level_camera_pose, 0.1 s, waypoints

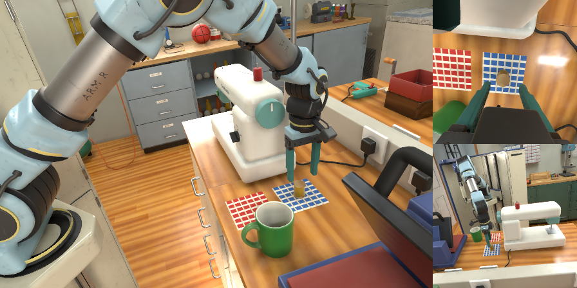R 164 450 576, -1 100 0, 97 0 26, 55. Camera 525, -7 50 86, 99 13 0
R541612394499600500597500526055

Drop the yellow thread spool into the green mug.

R540620395499600500597501526050
